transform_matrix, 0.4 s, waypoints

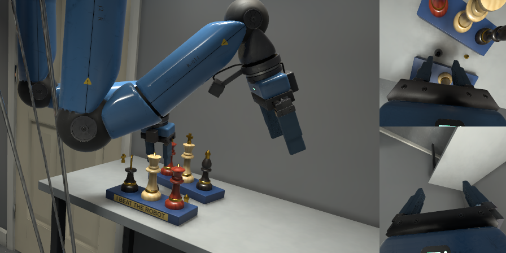R 375 -358 328, 41 -20 -89, 49 87 3, 94. L 439 176 124, 20 12 -97, 51 -86 0, 48. Base. Camera -178 -814 467, 58 79 -19, 81 -57 10
right matrix: -0.768 0.489 0.413 0.375 0.448 0.871 -0.200 -0.358 -0.458 0.032 -0.889 0.328; gripper: 0.094
left matrix: 0.835 0.512 0.203 0.439 0.498 -0.859 0.119 0.176 0.235 0.002 -0.972 0.124; gripper: 0.048
base: 0.000 0.000 0.000

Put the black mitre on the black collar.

right matrix: -0.768 0.490 0.413 0.375 0.448 0.871 -0.200 -0.358 -0.458 0.031 -0.889 0.328
left matrix: 0.821 0.533 0.203 0.442 0.517 -0.846 0.128 0.194 0.240 -0.001 -0.971 0.049
